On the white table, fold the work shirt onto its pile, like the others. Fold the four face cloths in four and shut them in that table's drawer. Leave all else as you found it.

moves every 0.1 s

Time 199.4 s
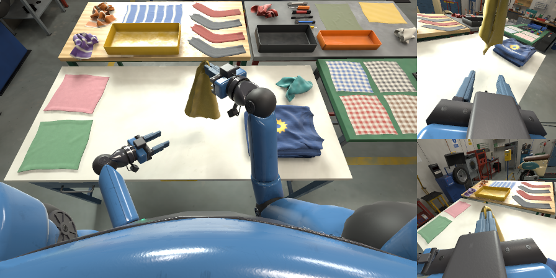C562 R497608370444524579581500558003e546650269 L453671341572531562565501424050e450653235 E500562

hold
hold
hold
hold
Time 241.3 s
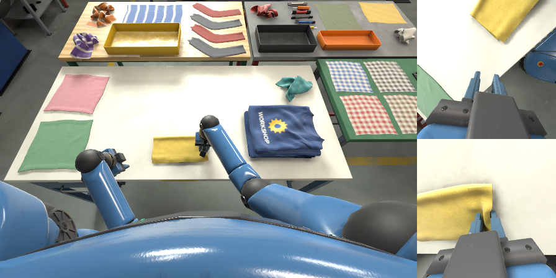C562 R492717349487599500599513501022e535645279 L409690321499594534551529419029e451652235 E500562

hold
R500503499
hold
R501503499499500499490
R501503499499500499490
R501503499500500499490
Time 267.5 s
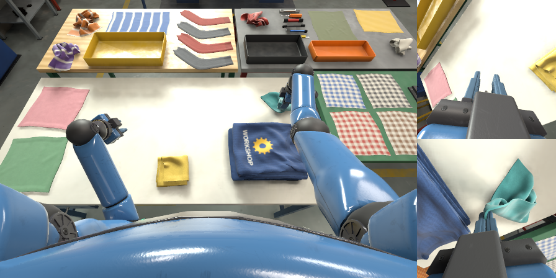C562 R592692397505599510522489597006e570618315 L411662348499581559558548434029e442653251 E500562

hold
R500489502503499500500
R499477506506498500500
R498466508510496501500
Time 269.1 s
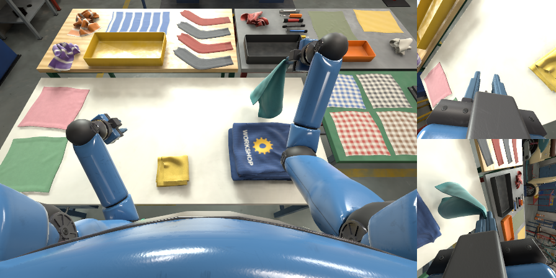C562 R575625402493572569506431572004e566633301 L411662348499581559558548434029e442653251 E500562

R467465494510498502500
R462466492509498502500
R460469490509498503500
R459473489509498503500
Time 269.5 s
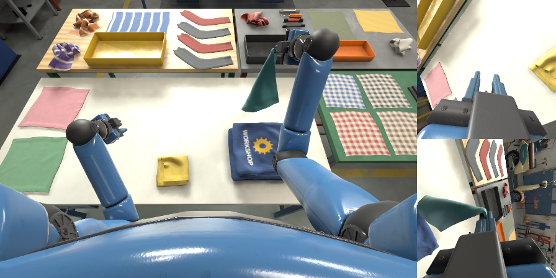C562 R560613399489562577506423563004e560635300 L411662348499581559558548434029e442653251 E500562

R460478487510498502500
R462485485509498502500
R464490483507498503500
R466494479506499503500
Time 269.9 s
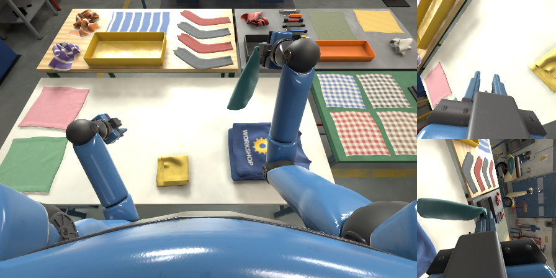C562 R541605391484550585508415552004e552639294 L411662348499581559558548434029e442653251 E500562

R468496475505499502500
R468496470505499502500
R469497466505499502500
R470497462505499502500
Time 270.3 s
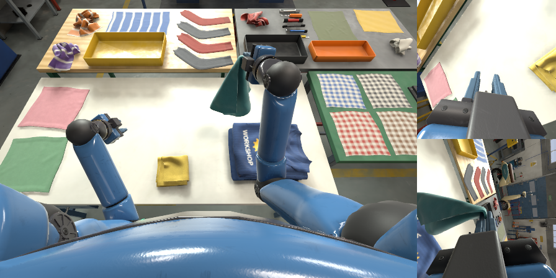C562 R527604377482543588510411545004e546644284 L411662348499581559558548434029e442653251 E500562

R472498461504499502500
R478499468503499502500
R484499477503500501500
R492499488
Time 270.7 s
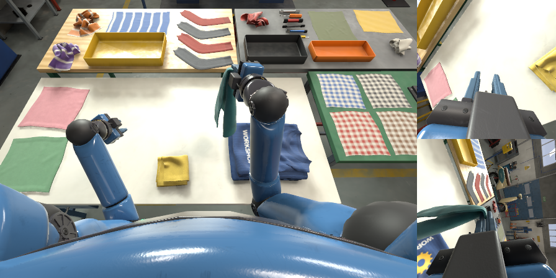C562 R518603365481539590512410541003e543649273 L411662349499581559558548434029e442653251 E500562

hold
hold
hold
hold
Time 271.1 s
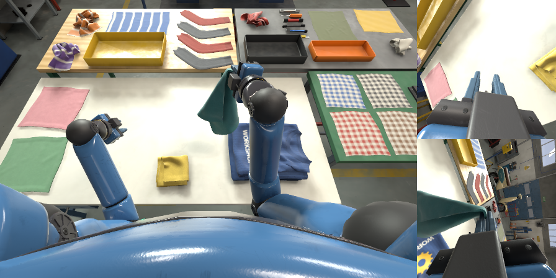C562 R518603364481539590512410541003e543649272 L411662348499581559558548434029e442653251 E500562

hold
hold
hold
B500502500
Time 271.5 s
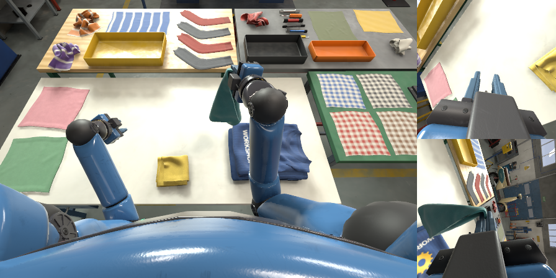C562 R518603364481539590512410541003e543649272 L411662348499581559558548434029e442653251 E500562

B499505500
B498510500
B496516500
B495521500
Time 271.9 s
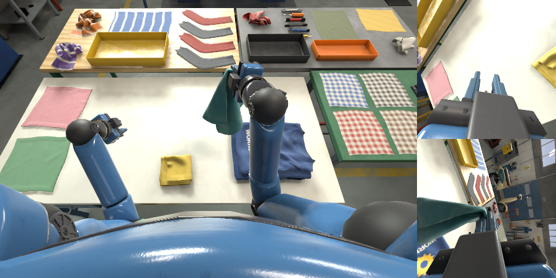C562 R518603364481539590512410541003e543649272 L411662348499581559558548434029e442653251 E500562

B494525500
B493529500
B492533500
B492537500
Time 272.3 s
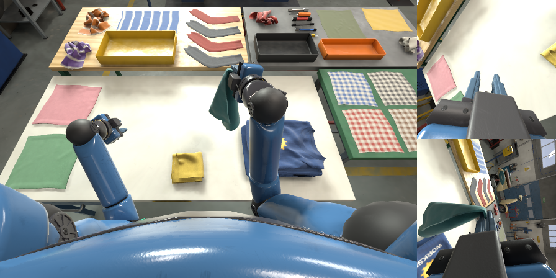C562 R518603364481539590512410541003e543649272 L411662348499581559558548434029e442653251 E500562

B491540500
B490543500
B490546500
B489548500
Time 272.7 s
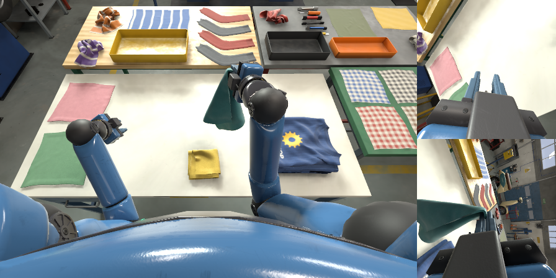C562 R518603364481539590512410541003e546649273 L411662348499581559558548434029e444653252 E500562

B489550500
B489551500
B488552500
B488551500
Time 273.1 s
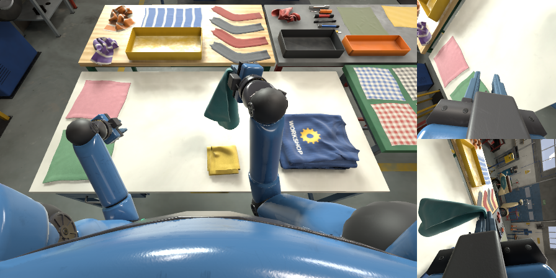C562 R518603364481539590512410541003e546649272 L411662348499581559558548434029e445653251 E500562

B488551500
B489550500
B489549500
R500500500 B489547500
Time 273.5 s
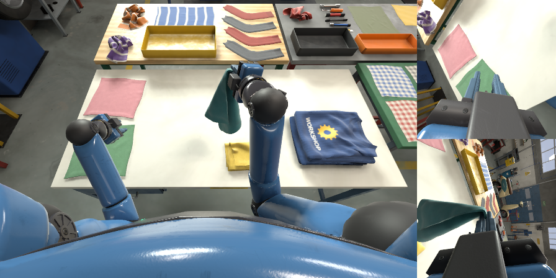C562 R518603364481538590512410541003e544649272 L411662349499581559558548434029e442653251 E500562

B489546500
B490543500
B491539500
B492536500
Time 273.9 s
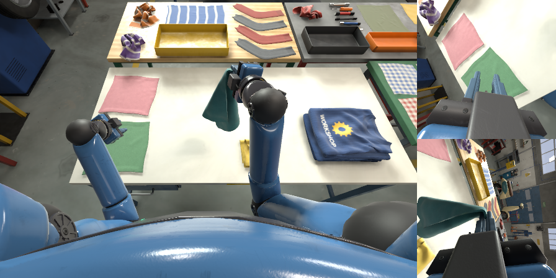C562 R518603364481539590512410541003e546649273 L412662349499581559558548434029e445653252 E500562

B493532500
B494528499
B495524500
B496519500
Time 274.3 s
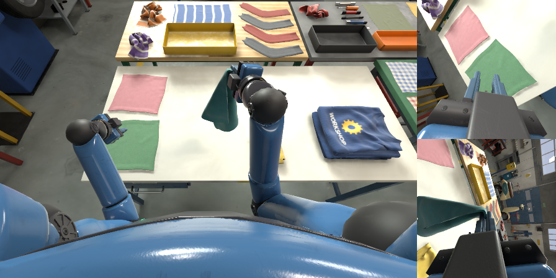C562 R518603364481539590512410541003e544649272 L411662348499581559558548434029e442653251 E500562

B496514500
B497509500
B499505500
hold
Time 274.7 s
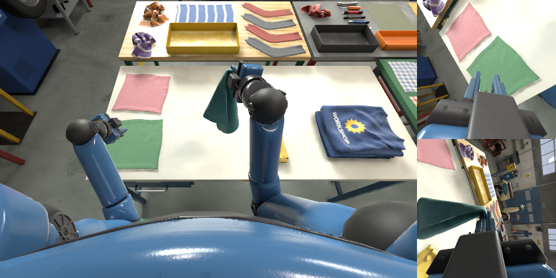C562 R518603364481538590512410541003e544649272 L412662349499581559558548434029e443653251 E500562

hold
hold
hold
hold
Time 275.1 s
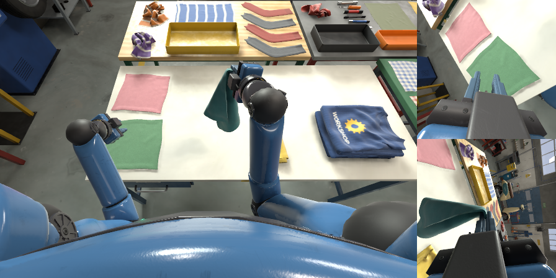C562 R518603364481539590512410541003e543649272 L411662348499581559558548434029e442653251 E500562

hold
hold
hold
hold
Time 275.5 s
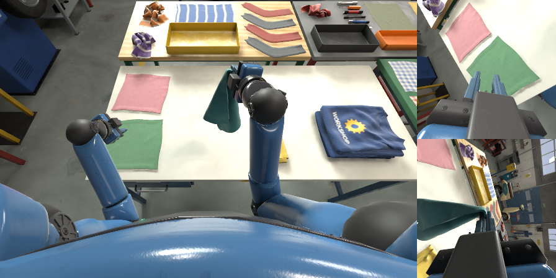C562 R518603364481539590512410541003e543649272 L411662348499581559558548434029e442653251 E500562

hold
hold
hold
hold
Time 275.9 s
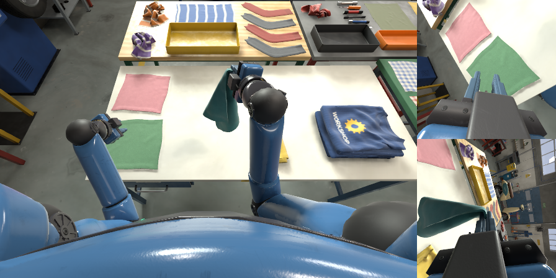C562 R518603364481539590512410541003e543649272 L411662348499581559558548434029e442653251 E500562

hold
hold
hold
hold
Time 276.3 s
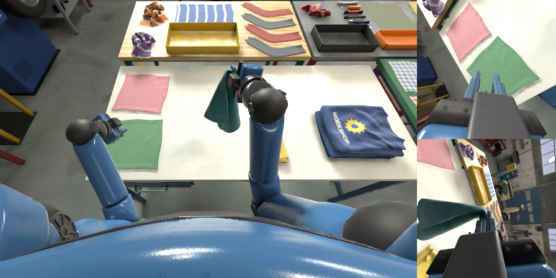C562 R518603364481539590512410541003e543649272 L411662348499581559558548434029e442653251 E500562

hold
hold
hold
hold
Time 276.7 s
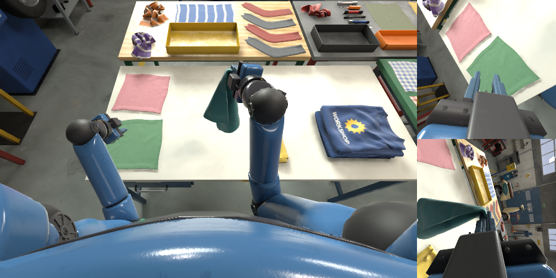C562 R518603364481539590512410541003e543649272 L411662348499581559558548434029e442653251 E500562

hold
hold
hold
hold
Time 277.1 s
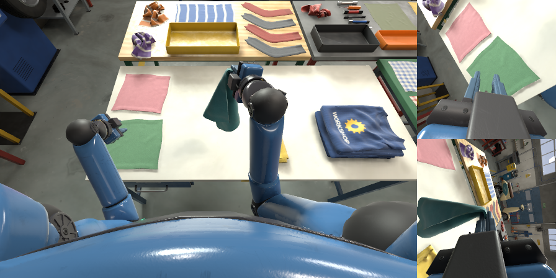C562 R518603364481539590512410541003e543649272 L411662348499581559558548434029e442653251 E500562

hold
hold
hold
hold
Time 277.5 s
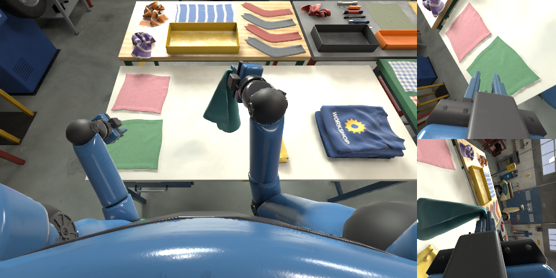C562 R518603364481539590512410541003e543649272 L411662348499581559558548434029e442653251 E500562

hold
hold
hold
hold
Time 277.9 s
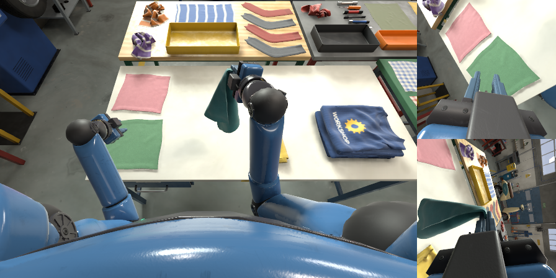C562 R518603364481539590512410541003e543649272 L411662348499581559558548434029e442653251 E500562

hold
hold
hold
hold
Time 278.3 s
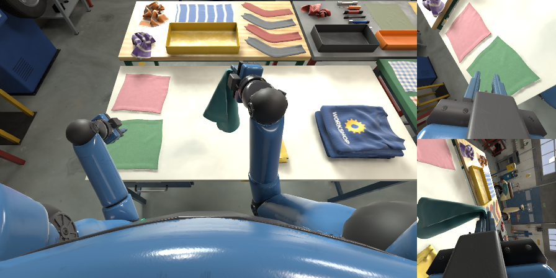C562 R518603364481539590512410541003e543649272 L411662348499581559558548434029e442653251 E500562

hold
hold
hold
hold
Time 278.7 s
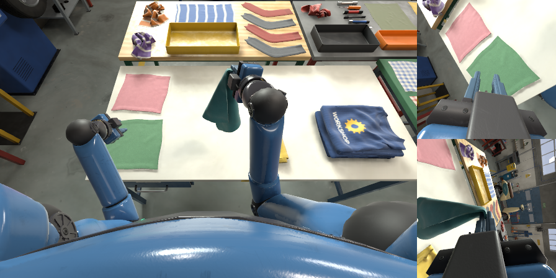C562 R518603364481539590512410541003e543649272 L411662348499581559558548434029e442653251 E500562

hold
hold
hold
hold
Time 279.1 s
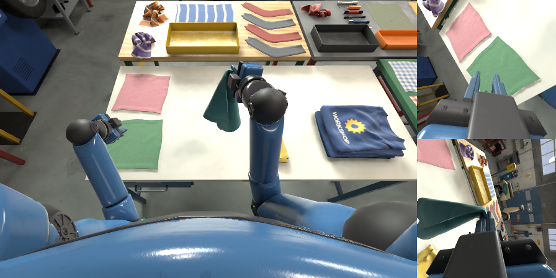C562 R518603364481539590512410541003e543649272 L411662348499581559558548434029e442653251 E500562

hold
hold
hold
hold
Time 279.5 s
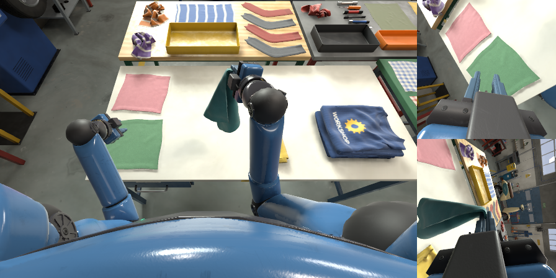C562 R518603364481539590512410541003e543649272 L411662348499581559558548434029e442653251 E500562

hold
hold
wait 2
R500500500499501503500 L506500500502502500500
R500500500498503507500 L513500501505505499500
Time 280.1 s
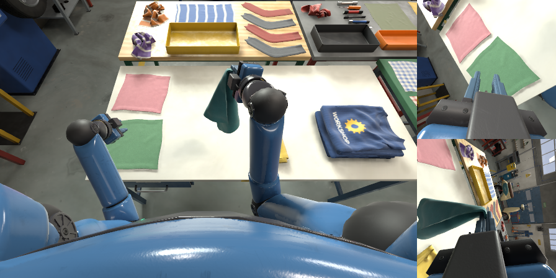C562 R518603364481539590512410541003e543649272 L412662348499581559558549434029e442653250 E500562

R500499500497505511500 L520499501509508498500
R500499500495506514500 L525498501511510498500
R500499500495507515500 L526498501511510498500
R500499500495507515500 L525499502512511498500
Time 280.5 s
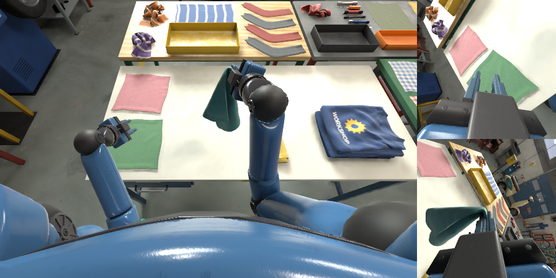C562 R518603364481541589534418545003e542648274 L422661349511571570549557434029e446653242 E500562

R500500500494507515500 L525499501512511498500
R500500500494507515500 L524499501511510498500
R500500500496507515500 L523499501508508495500
R500500500497508514500 L521500500505505491504
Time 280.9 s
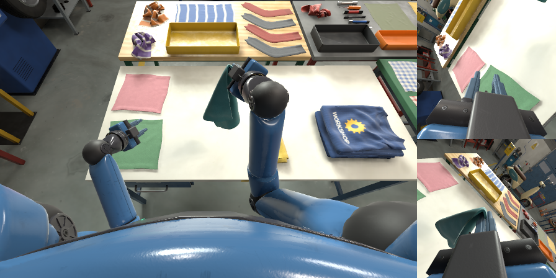C562 R518603364481544588557432546003e542647276 L433661350525558578543565437029e449653235 E500562

R500500500496509514500 L520500500503503488500
R500500500496509514500 L519500500502502487500
R500500501497508514500 L518500500501502487500
R500500501497508515500 L518500500501502487500
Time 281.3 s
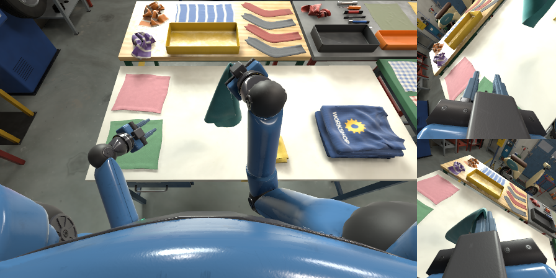C562 R518603364483545588576449541003e541647276 L442661350538549578552558438033e450652233 E500562

R500499500497509515500 L518500500501502487500
R500500500497509514500 L518499499501502487500
R499500500497509514500 L517500499501502488500
R499500500497509514500 L517500500501502488503
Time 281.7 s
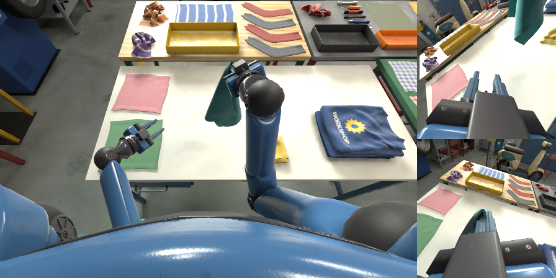C562 R518603365485545588589467532003e540647277 L449661350548541578560549437033e450652231 E500562

R500500500496509514500 L517499500501502487500
R500501500496509514500 L517499500501502487500
R500500500497509515500 L517500500500503488500
R500500500498509515500 L518500499499504488496
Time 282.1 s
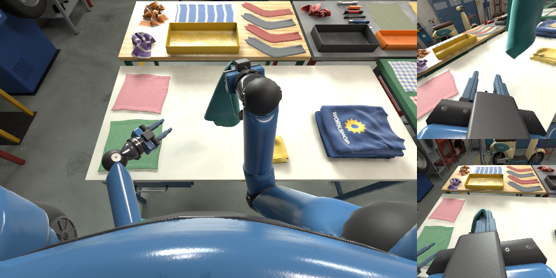C562 R518604365487547587598492519003e540646278 L458661350558528576567536435036e450652230 E500562

R500500500499509514500 L518500499498505489500
R500500500499509514500 L518500500498506489500
R500500501498509514500 L518500500498506489500
R500500501498509514500 L518500500497505489500
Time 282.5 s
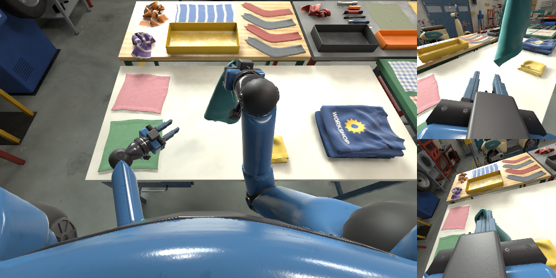C562 R518604365489547588599514505003e539646278 L466661350569519570567522429032e449652232 E500562

R500500501499509514500 L519500500497505489500
R500500500499509515500 L519500500497506489500
R500500500499509515500 L518500499498506489505
R500500500499509513500 L517500499498505490500
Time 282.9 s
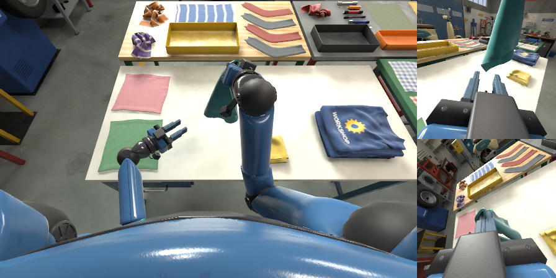C562 R518604365491546588593536490003e539646277 L474662350577510563563508423032e447653235 E500562

R500500500499508511500 L514500500498504492500
R500500500499505508500 L510500500498503494500
R500500500499502504500 L505500500499502496497
hold
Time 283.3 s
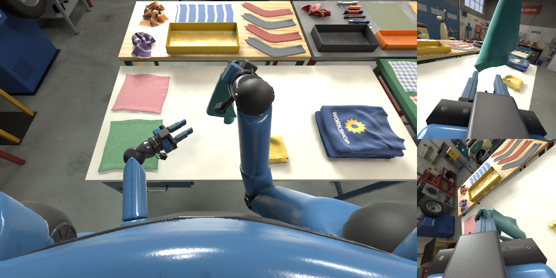C562 R517604365493547588587547482003e538646278 L479662350580503560560500420037e446653237 E500562

hold
R500499500
hold
hold
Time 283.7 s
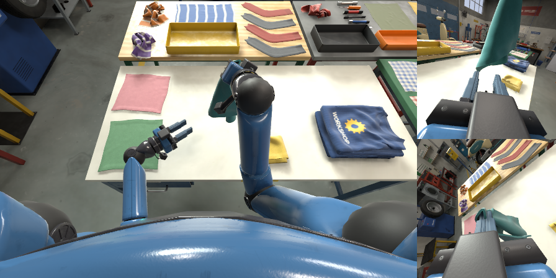C562 R517604365493547588587547482003e538646278 L479662350580503559559500420034e446653237 E500562

hold
hold
hold
hold
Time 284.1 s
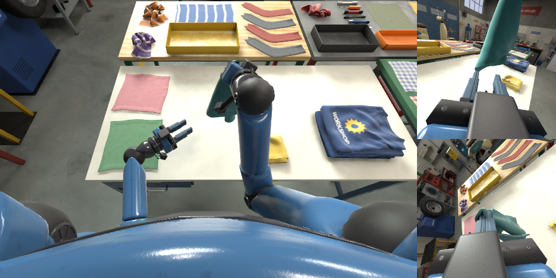C562 R517604365493547588587546482003e538646278 L479662350580503559560500420034e446653237 E500562

hold
hold
hold
hold
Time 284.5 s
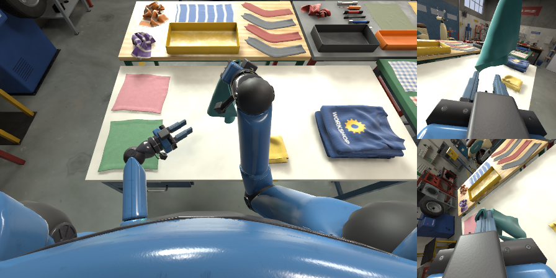C562 R517604365493547588587546482003e538646278 L479662350580503559560500420034e446653237 E500562

hold
hold
hold
hold
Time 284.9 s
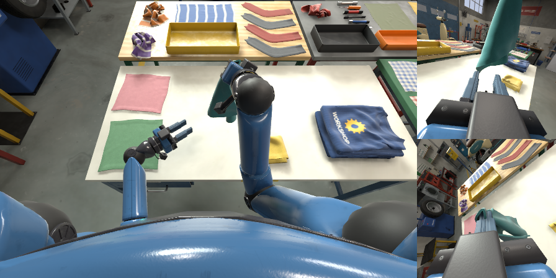C562 R517604365493547588587546482003e538646278 L479662350580503559560500420034e446653237 E500562

hold
hold
hold
hold
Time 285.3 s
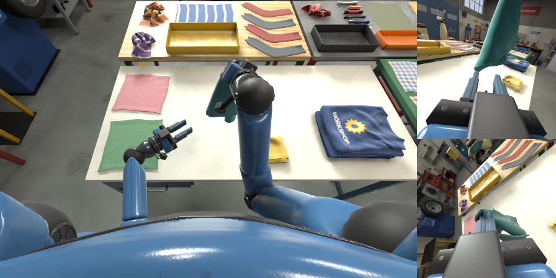C562 R517604365493547588587546482003e538646278 L479662350580503559560500420034e446653237 E500562

hold
hold
hold
hold
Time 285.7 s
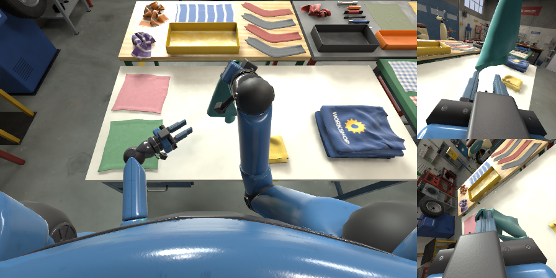C562 R517604365493547588587546482003e538646278 L479662350580503559560500420034e446653237 E500562

hold
hold
hold
hold
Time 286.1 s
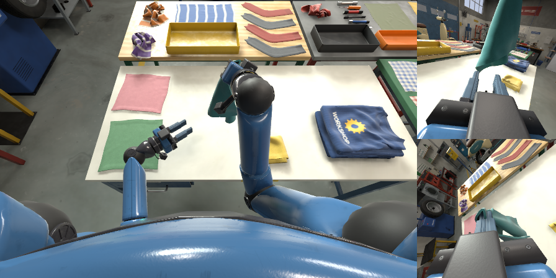C562 R517604365493547588587546482003e538646278 L479662350580503559560500420034e446653237 E500562

hold
hold
hold
hold
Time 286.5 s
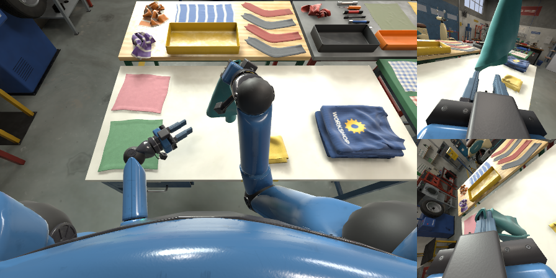C562 R517604365493547588587546482003e538646278 L479662350580503559560500420034e446653237 E500562

hold
hold
hold
hold
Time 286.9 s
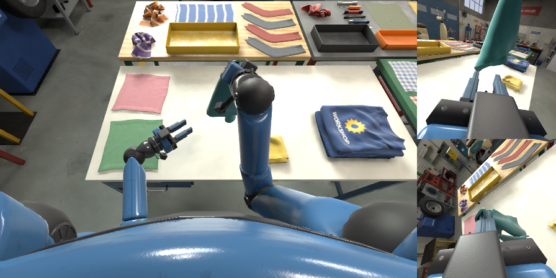C562 R517604365493547588587546482003e538646278 L479662350580503559560500420034e446653237 E500562

R501501504498502500500 L503501501500499501500
R502502509496505500500 L505502504500497501500
R503503514494506499500 L507503506499495501500
R504505518493507498500 L509505508499494501500
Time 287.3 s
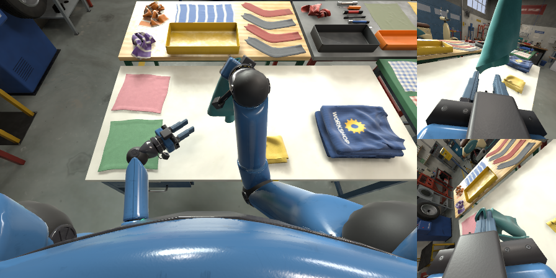C562 R518605368497551586586545476003e536644283 L480662352578504562562500422034e446653236 E500562

R505506520492508499500 L509505509499494501500
R505505520491509499500 L509505509499494501504
R504505519491508498500 L509505509499494501500
R504505518492508498500 L509506508499494501500
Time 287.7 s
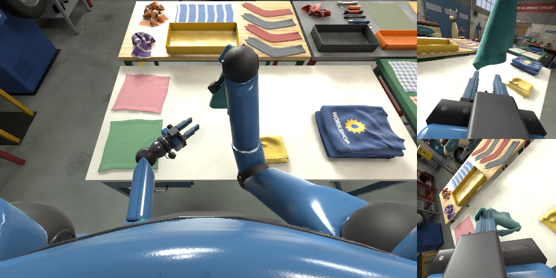C562 R520608378510563577583538459003e532637292 L485665356571507570570500428038e445653236 E500562

R504505518492508499500 L508506509499494501500
R503506517491508499500 L508506509499494502500
R504506518491508499500 L509505509499494501500
R504506518492508500500 L509505510499494501500
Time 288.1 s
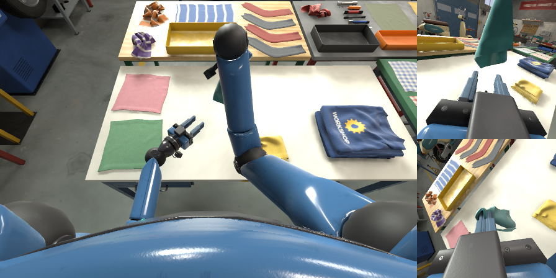C562 R522611387520572566577530444003e530630301 L489668360564509576576500435038e444653237 E500562

R503506517492508501500 L508506510499494501503
R503506517491508501500 L508506510499494501500
R503506517491507501500 L508506510499494501500
R503507517492507502500 L508506510499494501496
